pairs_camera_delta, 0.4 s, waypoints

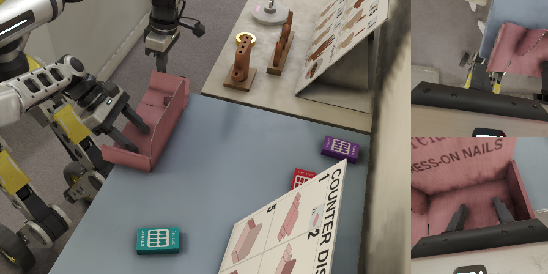R -154 2 1000, 65 65 38, -31 69 -66, 56. L -113 -170 1119, -12 71 69, -31 64 -71, 0. Base. Camera 753, 3 -68 -73

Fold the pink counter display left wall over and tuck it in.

R: position x=+1 y=+7 z=+6 rotation rx=+0.4 ry=-0.8 rz=+0.7 | L: position x=-4 y=+6 z=-12 rotation rx=+3.9 ry=+0.9 rz=-0.7 grip=+1 | base forward=+0 left=+0 turn_left=+0.0
